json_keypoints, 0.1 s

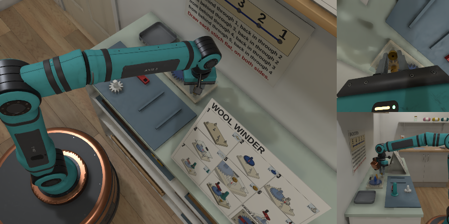R 708 52 62, 0 0 -100, -98 22 0, 25. Base. Camera 410 -445 1001, 16 41 -90, 96 -28 4
{"arm": {"points": [707.6, 52.8, 181.8, 729.4, 47.5, 61.8, 686.0, 57.3, 61.8]}, "base": [0.0, 0.0, 0.000]}

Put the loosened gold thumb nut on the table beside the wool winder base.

{"arm": {"points": [707.7, 53.0, 184.9, 725.8, 48.6, 64.9, 690.0, 56.6, 64.8]}, "base": [0.1, -0.2, 0.000]}
